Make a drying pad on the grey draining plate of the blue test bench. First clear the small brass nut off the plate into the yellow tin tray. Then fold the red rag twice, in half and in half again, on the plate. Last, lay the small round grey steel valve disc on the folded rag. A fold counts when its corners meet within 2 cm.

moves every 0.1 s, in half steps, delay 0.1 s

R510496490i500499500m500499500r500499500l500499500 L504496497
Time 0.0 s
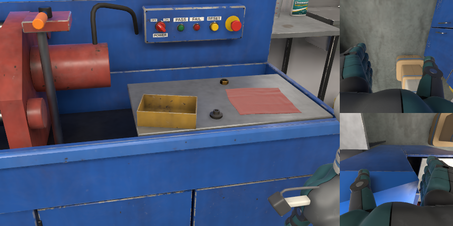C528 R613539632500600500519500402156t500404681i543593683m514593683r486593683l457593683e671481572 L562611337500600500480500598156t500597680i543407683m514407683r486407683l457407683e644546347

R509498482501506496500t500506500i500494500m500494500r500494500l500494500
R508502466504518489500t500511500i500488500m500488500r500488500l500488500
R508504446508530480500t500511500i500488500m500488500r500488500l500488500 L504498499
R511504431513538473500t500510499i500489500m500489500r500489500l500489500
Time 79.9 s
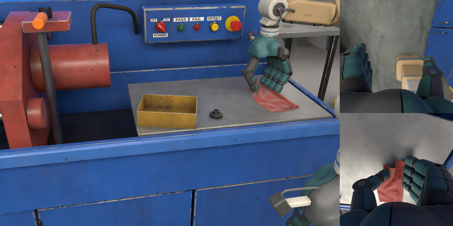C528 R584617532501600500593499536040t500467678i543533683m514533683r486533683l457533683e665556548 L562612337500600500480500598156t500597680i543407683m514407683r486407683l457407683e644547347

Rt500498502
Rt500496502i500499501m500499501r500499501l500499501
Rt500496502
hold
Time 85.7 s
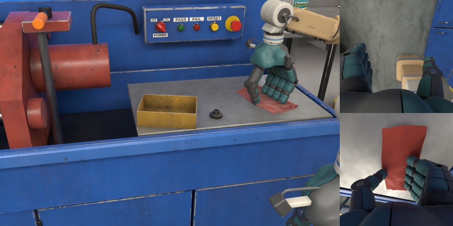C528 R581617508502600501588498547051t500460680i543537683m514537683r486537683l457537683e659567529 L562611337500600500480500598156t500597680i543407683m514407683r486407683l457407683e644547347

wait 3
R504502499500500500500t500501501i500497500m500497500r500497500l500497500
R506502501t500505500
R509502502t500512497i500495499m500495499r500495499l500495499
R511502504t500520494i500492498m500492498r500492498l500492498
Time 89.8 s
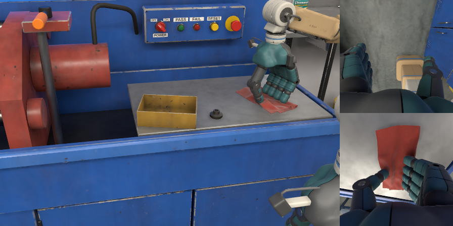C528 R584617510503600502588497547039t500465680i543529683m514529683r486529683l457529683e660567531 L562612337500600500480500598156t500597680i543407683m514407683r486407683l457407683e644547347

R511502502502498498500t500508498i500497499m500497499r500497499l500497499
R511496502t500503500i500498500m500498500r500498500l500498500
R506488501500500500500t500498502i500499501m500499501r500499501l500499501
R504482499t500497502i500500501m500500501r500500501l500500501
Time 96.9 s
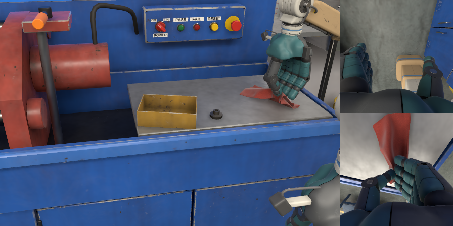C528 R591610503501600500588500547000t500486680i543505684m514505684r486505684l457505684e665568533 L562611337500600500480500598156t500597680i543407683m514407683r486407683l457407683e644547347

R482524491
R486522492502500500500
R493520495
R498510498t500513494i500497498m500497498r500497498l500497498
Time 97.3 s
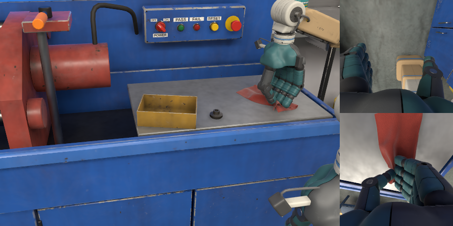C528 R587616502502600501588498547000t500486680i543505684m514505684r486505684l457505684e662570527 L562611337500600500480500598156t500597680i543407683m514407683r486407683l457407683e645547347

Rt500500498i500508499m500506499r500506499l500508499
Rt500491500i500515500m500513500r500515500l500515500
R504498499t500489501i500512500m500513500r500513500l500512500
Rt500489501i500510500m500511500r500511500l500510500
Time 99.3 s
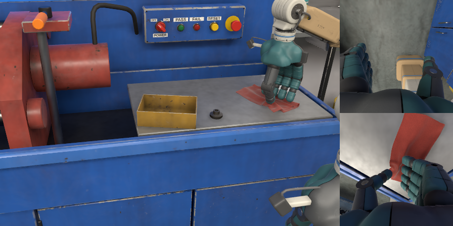C528 R586613500500600500564500577025t500474679i543526683m514526683r486526683l457526683e661570525 L562611337500600500480500598156t500597680i543407683m514407683r486407683l457407683e645547347

R498498492500446502500
R499500494502448500500i500501500m500501500r500501500l500501500
R499506494502456500500
R501510496502466498500
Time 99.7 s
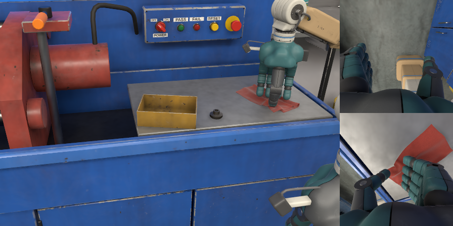C528 R585613499499600500528500596034t500469680i543528683m514528683r486528683l457528683e660571524 L562611337500600500480500598156t500597680i543407683m514407683r486407683l457407683e645547347

R502506498502482498500
hold
hold
hold
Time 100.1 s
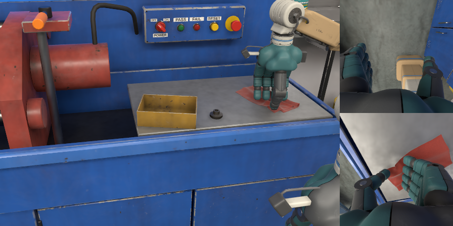C528 R584615498501600502507498600035t500468680i543529684m514529684r486529684l457529684e660572522 L562611337500600500480500598156t500597680i543407683m514407683r486407683l457407683e645547347

R502496500500484502500
R500498500500468502500
R500504500500466500500
R500508498500470500500
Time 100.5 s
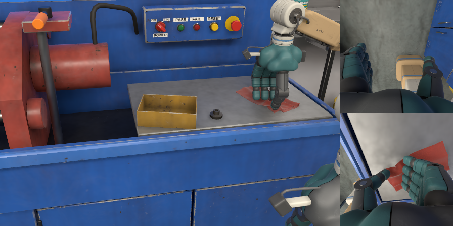C528 R584615498500600502492498600035t500468680i543529684m514529684r486529684l457529684e660572522 L562611337500600500480500598156t500597680i543407683m514407683r486407683l457407683e645547347

R500506498500482500500
hold
hold
hold
hold
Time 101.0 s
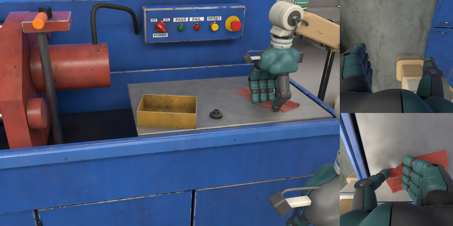C528 R583617498500600502481499598035t500468680i543529684m514529684r486529684l457529684e660572521 L562611337500600500480500598156t500597680i543407683m514407683r486407683l457407683e645547347

R502500500
R502502500
R504502499
R502504500
R502502500
Rt500498501
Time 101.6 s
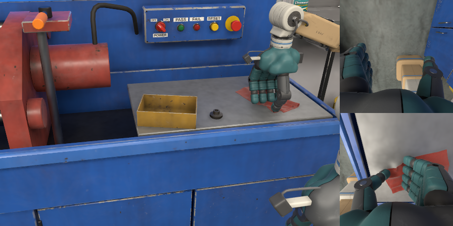C528 R583617498500600501481499598035t500469680i543529684m514529684r486529684l457529684e660572521 L562611337500600500480500598156t500597680i543407683m514407683r486407683l457407683e644547347

R502502500502500502500
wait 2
Rt500497501
R504502499500500500500
R502502502t500501501i500497500m500497500r500497500l500497500
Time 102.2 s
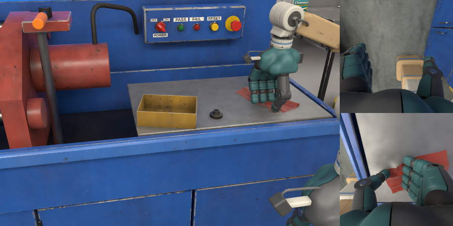C528 R583617498499600501480498598035t500469680i543529684m514529684r486529684l457529684e660572521 L562611337500600500480500598156t500597680i543407683m514407683r486407683l457407683e644547347

R503502504t500504500i500495500m500495500r500495500l500495500
R501502506500502500500
R502502510t500505500i500495500m500495500r500495500l500495500
R502502512t500504500i500495500m500495500r500495500l500495500
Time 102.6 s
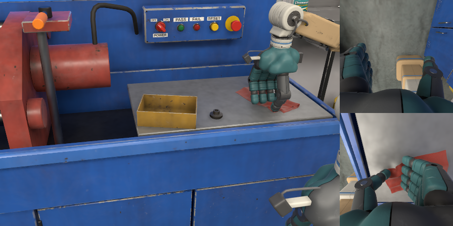C528 R583617498500600500481500598029t500470680i543525683m514525683r486525683l457525683e660572522 L562611337500600500480500598156t500597680i543407683m514407683r486407683l457407683e644547347

R502502512t500504500i500495500m500495500r500495500l500495500
R500502512t500504500i500495500m500495500r500495500l500495500
R500502510t500504500i500496500m500496500r500496500l500496500
R502502510i500496500m500496500r500496500l500496500
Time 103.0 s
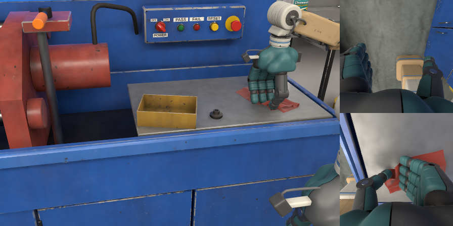C528 R583617501500600500481500598019t500474680i543519683m514519683r486519683l457519683e660571524 L562611337500600500480500598156t500597680i543407683m514407683r486407683l457407683e644547347

Rt500503500i500496500m500496500r500496500l500496500
R503504504t500503500i500496500m500496500r500496500l500496500
Rt500503501i500496501m500496501r500496501l500496501
Rt500503501i500496501m500496501r500496501l500496501
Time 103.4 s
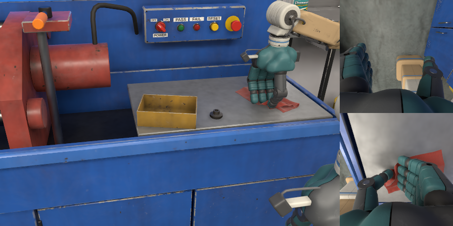C528 R583617502500600501481499598011t500478679i543514683m514514683r486514683l457514683e660570525 L562611337500600500480500598156t500597680i543407683m514407683r486407683l457407683e644547347

Rt500503501i500496500m500496500r500496500l500496500
R504504499500500500500t500504501i500495500m500495500r500495500l500495500
Rt500504500i500495500m500495500r500495500l500495500
Rt500504500i500495500m500495500r500495500l500495500
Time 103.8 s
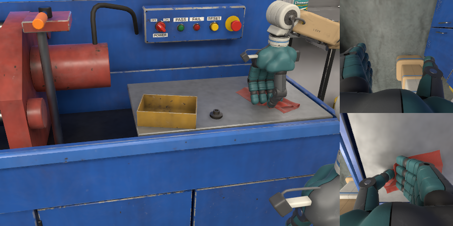C528 R583617502500600501481499598002t500481680i543509683m514509683r486509683l457509683e660570525 L562612337500600500480500598156t500597680i543407683m514407683r486407683l457407683e644547347

Rt500504500i500496500m500496500r500496500l500496500
Rt500504500i500497500m500497500r500497500l500497500
Rt500502499i500499499m500499499r500499499l500499499
Rt500510496i500495498m500495498r500495498l500495498
Rt500517493i500492497m500492497r500492497l500492497
Rt500519491i500491496m500491496r500491496l500491496
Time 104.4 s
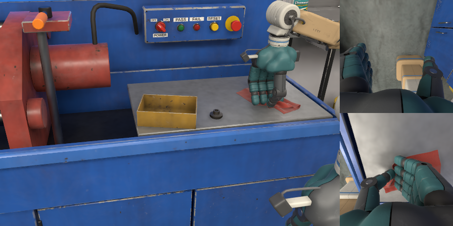C528 R583617502500600501481499598000t500484680i543505683m514505683r486505683l457505683e660570525 L562611337500600500480500598156t500597680i543407683m514407683r486407683l457407683e644547347

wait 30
R504486501
R508476500
R513470502
R521468504
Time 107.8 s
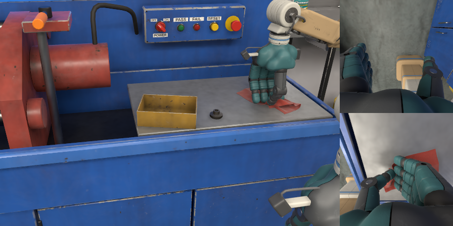C528 R583615502500600501481499598000t500484680i543504683m514504683r486504683l457504683e660570526 L562612337500600500480500598156t500597680i543407683m514407683r486407683l457407683e644547347

R526472507
R530482506
R530492508
R528496507
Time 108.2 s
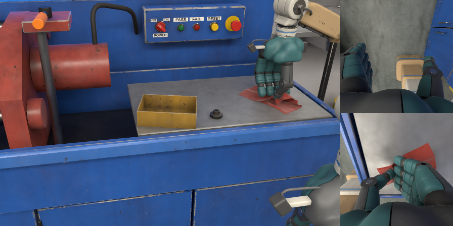C528 R588610504499600501481499598000t500484680i543504683m514504683r486504683l457504683e663568531 L562611337500600500480500598156t500597680i543407683m514407683r486407683l457407683e645547347

R517496505
R506496501
hold
hold
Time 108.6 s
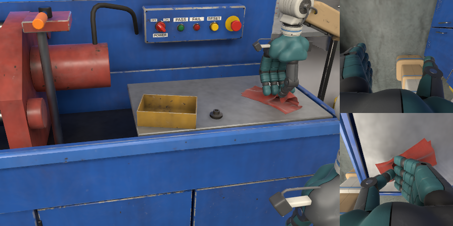C528 R591610505500600501481499598000t500484680i543504683m514504683r486504683l457504683e666568534 L562611337500600500480500598156t500597680i543407683m514407683r486407683l457407683e644547347

hold
hold
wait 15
R515500495
R527504491
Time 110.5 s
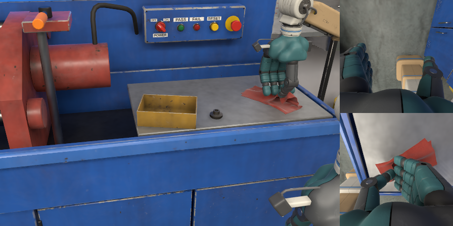C528 R591610505500600501481499598000t500484680i543504683m514504683r486504683l457504683e666568534 L562611337500600500480500598156t500597680i543407683m514407683r486407683l457407683e644547347

R523508483
R510510480
R493514483
R482516491
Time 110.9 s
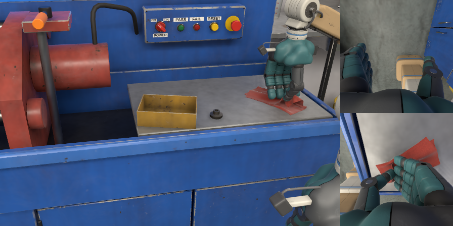C528 R595612502500600501481499598000t500484680i543504683m514504683r486504683l457504683e669571531 L562611337500600500480500598156t500597680i543407683m514407683r486407683l457407683e644547347

R479516498
R482514501
R492508500
hold
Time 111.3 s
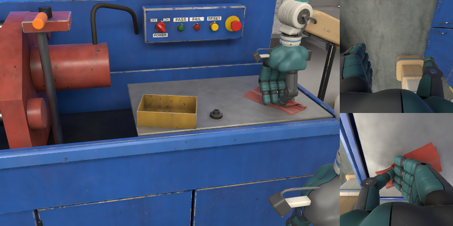C528 R591616501500600501481499598000t500484680i543504683m514504683r486504683l457504683e666572527 L562611337500600500480500598156t500597680i543407683m514407683r486407683l457407683e644547347

hold
R502498500
hold
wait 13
R504486499
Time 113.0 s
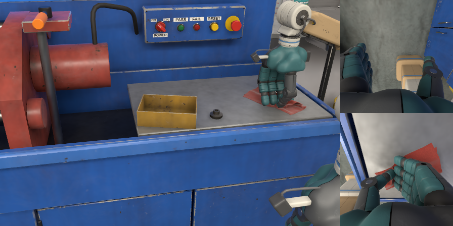C528 R590617501500600501481499598000t500484680i543504683m514504683r486504683l457504683e666572526 L562611337500600500480500598156t500597680i543407683m514407683r486407683l457407683e644547347

R504476499
R504470499
R506474499498498502500
R504482499
